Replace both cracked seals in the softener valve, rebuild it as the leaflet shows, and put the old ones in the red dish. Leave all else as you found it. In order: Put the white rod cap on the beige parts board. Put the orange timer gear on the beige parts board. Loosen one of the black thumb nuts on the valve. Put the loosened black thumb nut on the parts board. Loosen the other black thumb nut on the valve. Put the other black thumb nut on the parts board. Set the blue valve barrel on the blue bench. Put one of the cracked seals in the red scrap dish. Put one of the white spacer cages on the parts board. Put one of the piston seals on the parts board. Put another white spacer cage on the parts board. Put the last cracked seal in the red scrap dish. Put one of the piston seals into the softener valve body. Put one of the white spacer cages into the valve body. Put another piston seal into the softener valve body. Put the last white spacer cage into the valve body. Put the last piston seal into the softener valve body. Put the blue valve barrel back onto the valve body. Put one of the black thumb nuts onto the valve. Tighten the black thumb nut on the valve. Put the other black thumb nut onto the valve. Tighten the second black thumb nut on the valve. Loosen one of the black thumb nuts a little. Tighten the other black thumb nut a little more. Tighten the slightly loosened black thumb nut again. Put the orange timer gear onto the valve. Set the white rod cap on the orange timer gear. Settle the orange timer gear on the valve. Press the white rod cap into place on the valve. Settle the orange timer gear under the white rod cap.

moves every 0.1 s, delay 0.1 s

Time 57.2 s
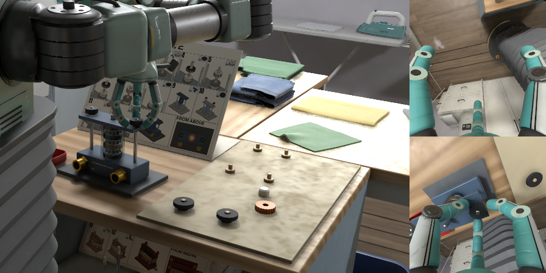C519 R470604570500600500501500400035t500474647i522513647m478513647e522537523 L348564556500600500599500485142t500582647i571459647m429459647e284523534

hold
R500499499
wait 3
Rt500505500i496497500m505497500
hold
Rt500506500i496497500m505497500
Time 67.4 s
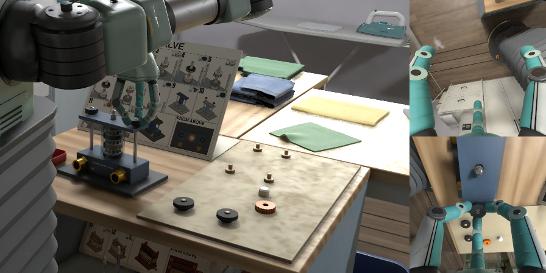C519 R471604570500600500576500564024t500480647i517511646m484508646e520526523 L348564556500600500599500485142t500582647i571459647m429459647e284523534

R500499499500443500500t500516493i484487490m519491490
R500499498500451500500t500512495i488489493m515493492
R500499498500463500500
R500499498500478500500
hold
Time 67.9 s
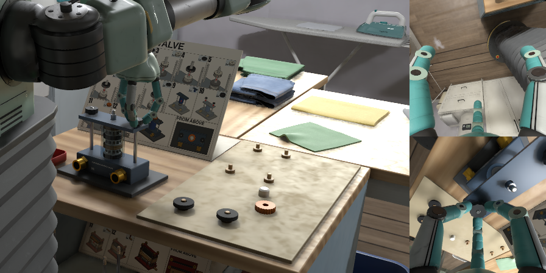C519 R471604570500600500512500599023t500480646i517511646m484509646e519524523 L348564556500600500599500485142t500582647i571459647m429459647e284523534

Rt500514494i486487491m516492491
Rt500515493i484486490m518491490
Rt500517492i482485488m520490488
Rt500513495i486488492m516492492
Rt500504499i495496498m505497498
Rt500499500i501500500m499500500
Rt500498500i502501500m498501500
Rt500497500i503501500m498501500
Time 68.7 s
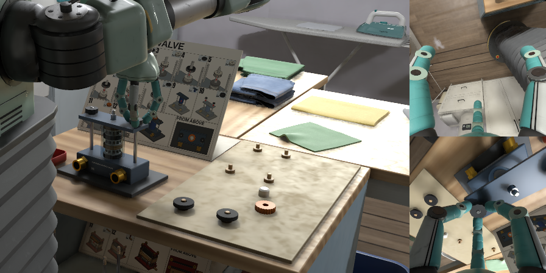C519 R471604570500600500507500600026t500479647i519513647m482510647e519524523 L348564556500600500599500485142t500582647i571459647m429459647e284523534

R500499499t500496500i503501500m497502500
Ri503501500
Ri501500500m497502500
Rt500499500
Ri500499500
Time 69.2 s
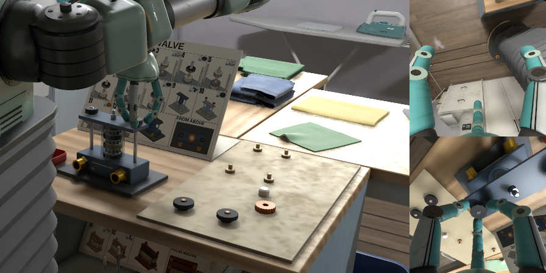C519 R471604570500600500507500600035t500475647i522514646m478513647e519524523 L348564556500600500599500485142t500582647i571459647m429459647e284523534

R500499499500502500500
R500499499500513500500
R500499498500528500500
R501499498500544500500
R501499498500555500500
R500499499500562500500
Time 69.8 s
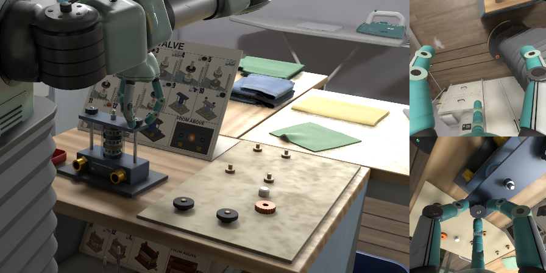C519 R471604570501600500544500590035t500475647i522513646m478513647e520526523 L348564556500600500599500485142t500582647i571459647m429459647e284523534

R500499499501564500500
R500499499501564500500
R501499498500564500500
R500499498500564500500
R500499498500565500500
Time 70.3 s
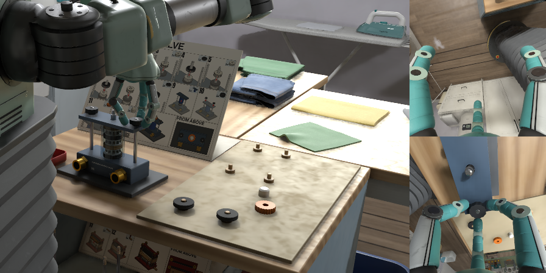C519 R471604570500600500599500513035t500475647i522513646m478513647e521530523 L348564556500600500599500485142t500582647i571459647m429459647e284523534

R500499499501564500500
R500498499501564500500
R500498499501564500500
R500498498500565500500
R501499498500565500500
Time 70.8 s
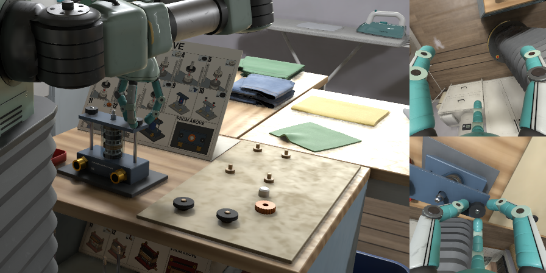C519 R471603570500600500564500423035t500475647i522513646m478513647e522534523 L348564556500600500599500485142t500582647i571459647m429459647e284523534

R501499499500564500500
R500499499500564500500
R500499499500564500500
R500499499500564500500
R500499499500564500500
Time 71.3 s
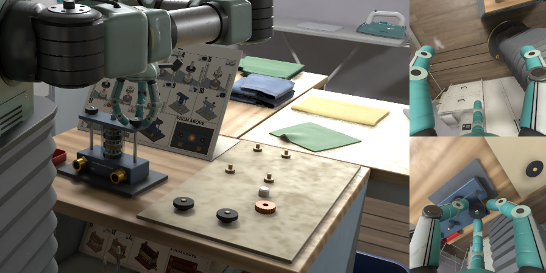C519 R471604570500600500470500405035t500475647i522513646m478513647e523540523 L348564556500600500599500485142t500582647i571459647m429459647e284523534

R500499499500564500500
R500499499500564500500
R500499499500564500500
R500499498500565500500
R500499498500565500500
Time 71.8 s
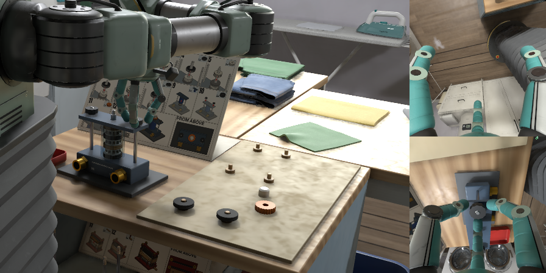C519 R471604570500600500403500474035t500475647i522513646m478513647e523546523 L348564556500600500599500485142t500582647i571459647m429459647e284523534

R500499498500564499500
R500499499500564499500
R500499499500562500500
R500499499501553500500
R500498498501541500500
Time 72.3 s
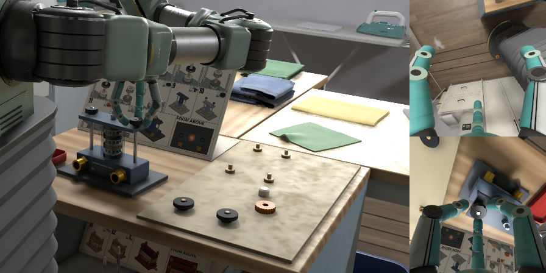C519 R471604570500600500425500567035t500474647i522513646m478513647e522552523 L348564556500600500599500485142t500582647i571459647m429459647e284523534

R500498498500524500500
hold
hold
hold
Rt500505500i497498500m504497500
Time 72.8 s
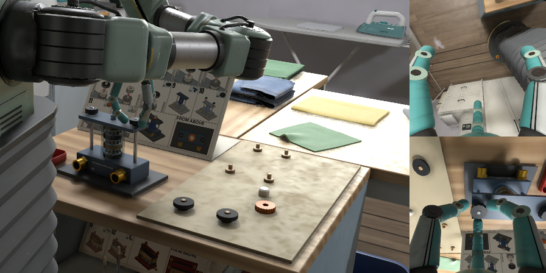C519 R471603570500600500448500585035t500474647i522513646m478513647e522554523 L348564556500600500599500485142t500582647i571459647m429459647e284523534

Rt500506500i496498500m505497500
Rt500506500i496497500m505497500
Rt500506500i496497500
Rt500503499i497498499m505497498
Rt500509495i489494494m513493493
Rt500515492i482489489m520489488
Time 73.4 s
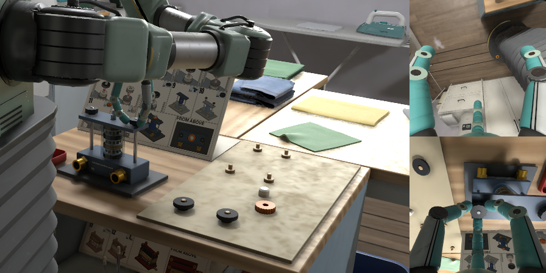C519 R471603570500600500447500585026t500481647i519511647m481511647e522554523 L348564556500600500599500485142t500582647i571459647m429459647e284523534

Rt500516491i480488488m522488487
R500498499500498500500t500516492m520488488
R500498498500487500500
R500498498500473500500t500515493
R500499498500456500500
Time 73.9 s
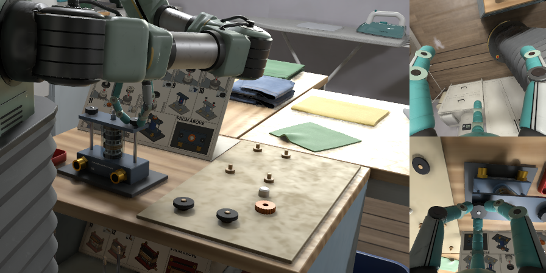C519 R471604570500600500440500580023t500482646i518512646m482509646e522553523 L348564556500600500599500485142t500582647i571459647m429459647e284523534

R500499499500444500500
R500498499500438500500
R500498498500436500500m522491489
R499498498500436500500
R499498498500436500500i483486489
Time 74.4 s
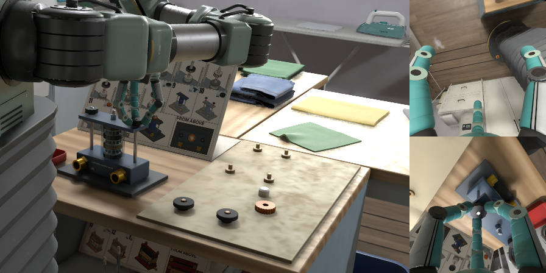C519 R471604570500600500401500515023t500482646i517512646m482509646e523547523 L348564556500600500599500485142t500582647i571459647m429459647e284523534

R499498498500436500500
R500498497500436500500
R500498497500435500500
R500498497499435500500
R500498497499435500500
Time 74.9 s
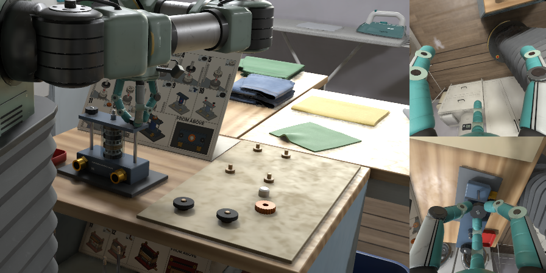C519 R471603571500600501442501418023t500481646i517511646m482509646e523540523 L348564556500600500599500485142t500582647i571459647m429459647e284523534

R500498497499436500500
R501498497500436500500
R501498497500436500500
R501498497500436500500
R501498497500436500500m521492489
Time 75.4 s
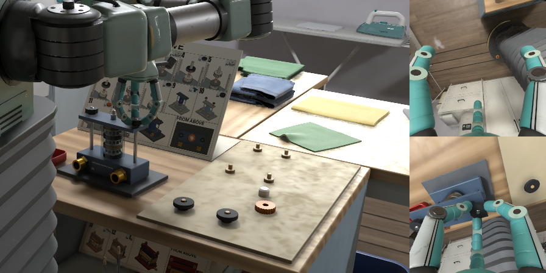C519 R470603571500600500538500407023t500481647i518510646m483509646e522535523 L348564556500600500599500485142t500582647i571459647m429459647e284523534

R502498498500436500500
R502498498500436500500
R502498498500436500500
R501498498500435500500
R502498499500435499500
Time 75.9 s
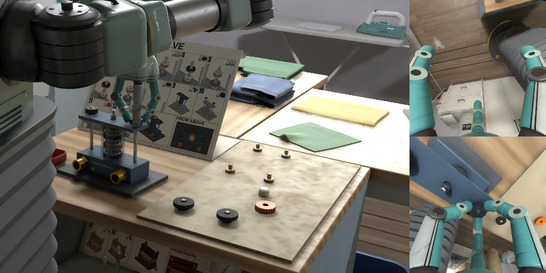C519 R470603570500600500598500482023t500481647i518510646m484509646e521530523 L348564556500600500599500485142t500582647i571459647m429459647e284523534

R502498499500436499500
R501498499500436500500
R501499499500436500500
R501499499500435500500
R501498499500437500500
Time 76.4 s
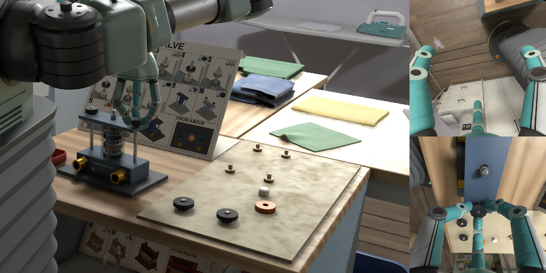C519 R471603570500600500568500573023t500481646i519510646m484510646e520526523 L348564556500600500599500485142t500582647i571459647m429459647e284523534

R501498499500447500500
R500498499500459500500
R500498499500476500500t500517492m518491490
hold
hold
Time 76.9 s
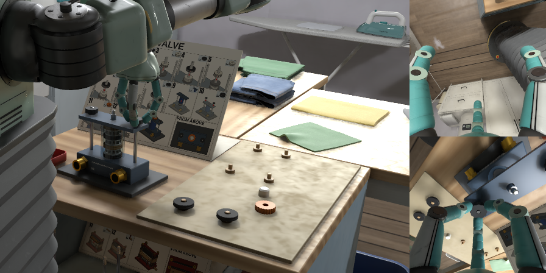C519 R471603570500600500508500600023t500481646i519510646m484510646e519524523 L348564556500600500599500485142t500582647i571459647m429459647e284523534

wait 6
Rt500509496i490494495m510495495
Rt500501500i499500500m501500500
Rt500498500i501501500m499501500
Rt500497500i502501500m498501500
Rt500497499i503501499m497502499
Rt500497500i503501500
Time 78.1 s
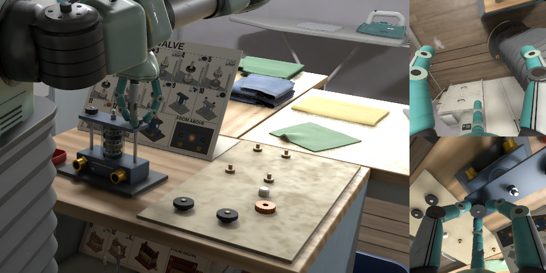C519 R471603570500600500508500600030t500478647i521512646m481511646e519524523 L348564556500600500599500485142t500582647i571459647m429459647e284523534

Rt500497500i501501500m497502500
hold
R500499498500507500500t500498500
R500499498500519500500
R500499499500534500500i500500501
R500499499501548500500
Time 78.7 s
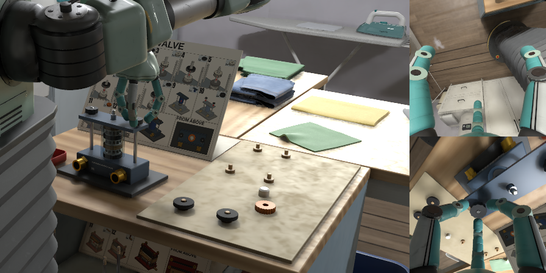C519 R471603570500600500521500598035t500474647i522513646m478513646e519525523 L348564556500600500599500485142t500582647i571459647m429459647e284523534

R500499499501557500500m499500500
R501499498500560500500
R501499498500561500500
R500499499500561500500
R500499499500562500500
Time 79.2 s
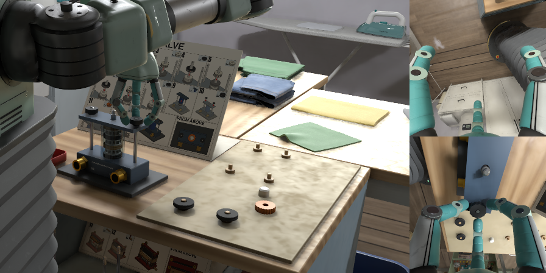C519 R471603570500600500589500546036t500474647i522513647m478513646e521528523 L348564556500600500599500485142t500582647i571459647m429459647e284523534

R500498499500562500500
R500498499501562500500
R500499499501561500500e499506502
R500499499500561500500
R500499499500561500500
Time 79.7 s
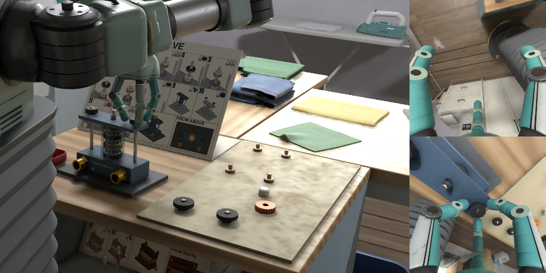C519 R470603570500600500588500453036t500474647i522513647m478513646e521531523 L348564556500600500599500485142t500582647i571459647m429459647e284524534

R500499499500562500500
R500499499500562500500
R501499498500561500500
R501500498500561500500
R500499499500561500500
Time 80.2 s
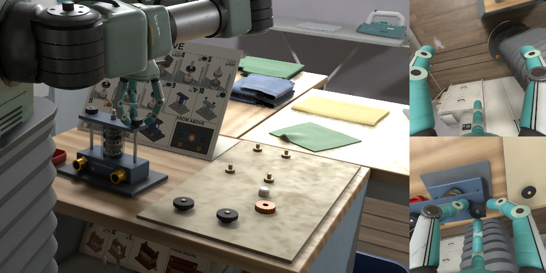C519 R471603570500600500513500401036t500474647i522513647m478513646e522536523 L348564556500600500599500485142t500582647i571459647m429459647e284524534

R500499499500562500500
R500499499500562499500
R500499498500562499500
R499499499500561500500
R500499499501561500500
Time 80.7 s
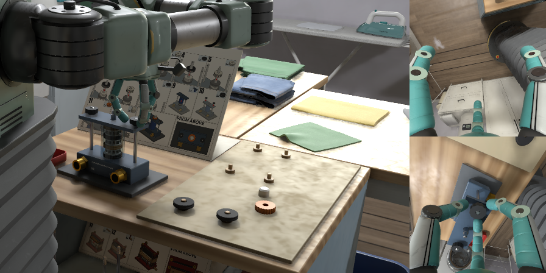C519 R471603570500600500432500426036t500474647i522513647m478513646e522540523 L348564556500600500599500485142t500582647i571459647m429459647e284524534

R500499499501561500500
R500499498500561500500
R500499499500561500500
R500499499500562500500
R500499499500562500500
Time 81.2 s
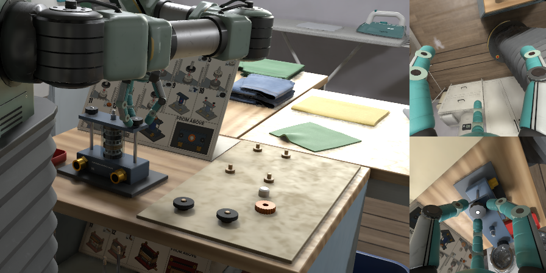C519 R471603571500600500402500522036t500474647i522513647m478513646e522547523 L348564556500600500599500485142t500582647i571459647m429459647e284524534

R500499499500562500500
R500499499500555500500
R500499499501545500500
R500498499501530500500
R500499498500516500500
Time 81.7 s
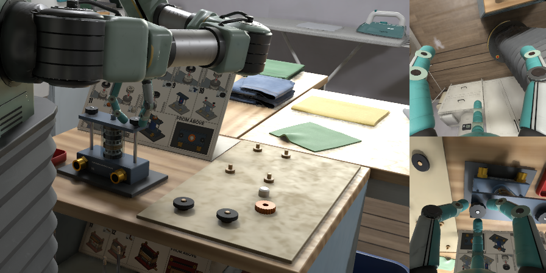C519 R470603571500600500452500588036t500474647i522513647m478513646e522553523 L348564556500600500599500485142t500582647i571459647m429459647e284524534

hold
hold
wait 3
R501499498
hold
hold
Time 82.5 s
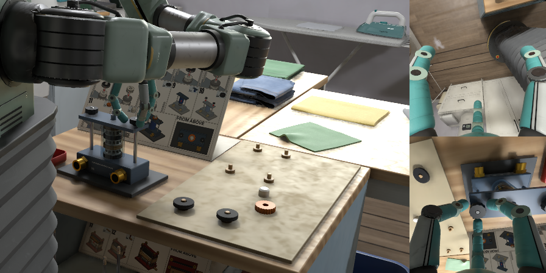C519 R471603570500600500460500591036t500474647i522513647m478513646e522553523 L348564556500600500599500485142t500582647i571459647m429459647e284524534

hold
Rt500504500i496498500m503498500
Rt500505500i495497500m504498500
Rt500505500i495497500m504498500
Rt500505500i495497499m504498500
Rt500505500i499500499m504498500
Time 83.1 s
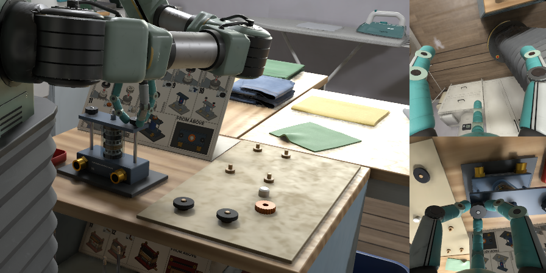C519 R471603570500600500460500591027t500479647i519510647m481511647e522553523 L348564556500600500599500485142t500582647i571459647m429459647e284524534

Rt500503498i494497497m504498498
Rt500509495i486492493m511493494
Rt500511494i483490491m514491492
R500499499500498500500i484491492
R501498499500487500500
R501498499500473500500
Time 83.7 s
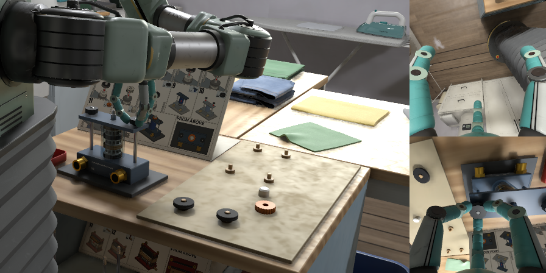C519 R470604570500600500458500591024t500480646i517510646m482510646e522553523 L348564556500600500599500485142t500582647i571459647m429459647e284524534

R501498499501456500500m514493493
R501498499501445500500t500512495i485490492m515492493
R501498499500438500500t500513494i483489490m517491491
R500498499500437500500t500511495i485490492m515492493
R500498499500436500500t500513494i483489490m516491491
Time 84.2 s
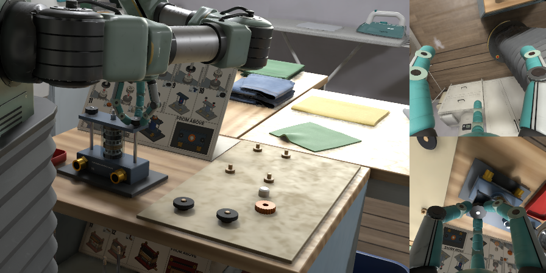C519 R471603570500600500412500547024t500481646i517510646m482510646e523549523 L348564556500600500599500485142t500582647i571459647m429459647e284524534

R500498499500436500500t500515493i481488489m518490490
R500498498500436500500i480488489m519489489
R500498498500436500500
R500498498500436500500
R500497499500436500500
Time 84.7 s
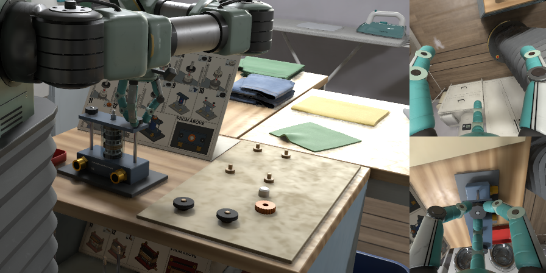C519 R471603570500600500412500452023t500481646i516510646m482510646e523542523 L348564556500600500599500485142t500582647i571459647m429459647e284524534

R500498499500436500500
R500498499500436500500
R500498498500436500500
R500498498500436500500
R500498498500436500500
